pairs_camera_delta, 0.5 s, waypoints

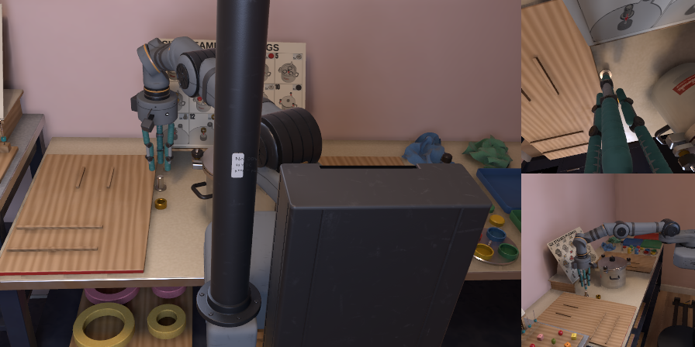R -269 -27 1462, -6 84 54, 81 -27 52, 32. Base. Camera 864, 7 -84 -54

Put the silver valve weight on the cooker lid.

position x=-3 y=+15 z=+12 rotation rx=+0.2 ry=+0.0 rz=+0.3 | base forward=+0 left=+0 turn_left=+0.0
